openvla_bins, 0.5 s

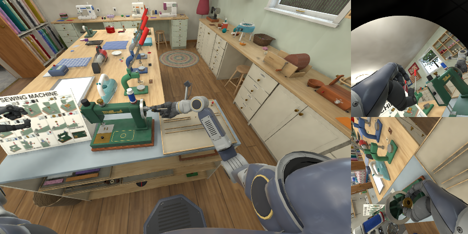R -111 -44 598, -100 7 -7, -6 10 99, 23, tips 14 27 124, 24 65 125, 6 64 125, -10 43 55, -22 41 50. L -570 -3 460, 68 -20 70, -29 81 51, 12, tips 17 -28 106, 17 -66 108, 6 -43 74, -10 -40 66, -21 -39 59. Base. Head -11 50. Camera 624, 0 -64 -76

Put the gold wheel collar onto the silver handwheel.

121 129 127 128 128 128 21 129 128 128 128 128 128 128 128 128 128 128 128 128 128 128 128 128 128 128 128 128 31 128 128 128 128 128 128 128 128 128 128 128 128 128 128 128 128 128 128 128 128
